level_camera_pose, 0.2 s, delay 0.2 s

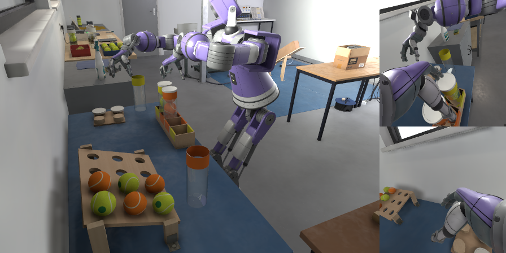R -347 385 1322, 30 76 -58, -86 -5 -51, 75, tips 15 2 125, 24 92 125, 7 92 125, -10 40 66. L -82 399 1320, 10 98 18, 90 -2 -43, 94, tips 15 7 124, 23 -101 125, 6 -101 125, -10 -40 66. Base. Camera 668, 0 46 89, 100 0 0
R413596580530576442414495449075t500500500i500500500m500500500r500500500 L480600580510598518590498457094t500500500i500500500m500500500r500500500 B500500500

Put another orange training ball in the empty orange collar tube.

R421598561523590463422494437078t500498500i500501500m500501500r500500501 L496597568526588540587497450093
